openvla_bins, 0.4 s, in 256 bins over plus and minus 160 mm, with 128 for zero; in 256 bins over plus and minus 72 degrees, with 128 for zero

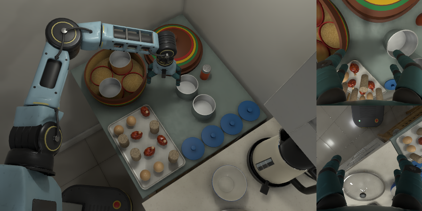R -41 371 712, 0 38 92, 8 -92 38, 112, tips 19 -66 131, 19 66 131, -19 66 131, -19 -66 131. L 22 -107 1041, -1 38 92, 100 8 -2, 99, tips 18 57 131, 19 -57 131, -19 -57 131, -19 57 131. Base. Camera 1898, 0 -38 -93

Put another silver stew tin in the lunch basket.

128 128 128 128 128 128 255 128 128 128 128 128 128 128 128 128 128 128 128 185 128 138 128 126 124 225 128 128 128 128 128 128 128 128 128 128 128 128 128 128 128
